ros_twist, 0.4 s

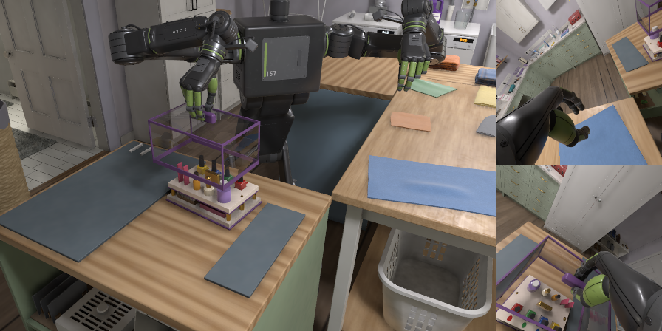R 417 -333 295, 1 -1 -100, 65 -76 1, 10, tips 15 34 124, 22 59 125, 8 59 125, -10 43 56, -22 42 51. L 400 249 324, 1 0 -100, -91 42 -1, 32, tips 15 -23 124, 24 -70 125, 7 -70 125, -10 -41 66, -21 -39 60. Base. Camera 1366 -479 698, -83 23 -50, 26 96 1

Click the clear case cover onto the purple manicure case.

right_twist: {linear: {x: -0.059, y: 0.056, z: -0.078}, angular: {x: 0.01, y: 0.01, z: -0.04}}
right_gripper: {position: 0.000}
right_thumb: {thumb_x: -0.005, thumb_y: -0.001, thumb_z: 0.002}
right_index: {index_x: 0.000, index_y: 0.000, index_z: 0.000}
right_middle: {middle_x: 0.000, middle_y: 0.000, middle_z: 0.000}
right_ring: {ring_x: 0.000, ring_y: 0.000, ring_z: 0.000}
right_little: {little_x: 0.000, little_y: 0.000, little_z: 0.000}
left_twist: {linear: {x: -0.001, y: 0.001, z: 0.000}, angular: {x: 0.00, y: 0.00, z: 0.00}}
left_gripper: {position: 0.032}
left_thumb: {thumb_x: 0.000, thumb_y: 0.000, thumb_z: 0.000}
left_index: {index_x: 0.000, index_y: 0.000, index_z: 0.000}
left_middle: {middle_x: 0.000, middle_y: 0.000, middle_z: 0.000}
left_ring: {ring_x: 0.000, ring_y: 0.000, ring_z: 0.000}
left_little: {little_x: 0.000, little_y: 0.000, little_z: 0.000}
cmd_vel: {linear: {x: 0.000, y: 0.000}, angular: {z: 0.000}}
